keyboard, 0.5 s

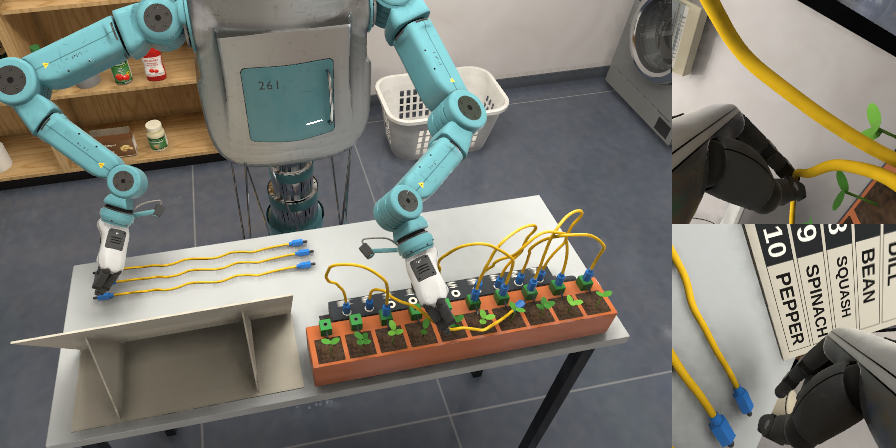R -501 937 726, -55 82 -14, 22 -2 -98, 12, tips 15 28 124, 15 66 125, 6 44 74. L 180 848 558, 42 87 -28, -12 35 93, 0, tips 15 -37 125, 17 -51 126, 6 -44 65. Base. Camera 987, -1 72 69, 100 1 0

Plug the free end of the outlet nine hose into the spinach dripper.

L> a7 r28 w8 k1 l3 middle 0 -1 -1
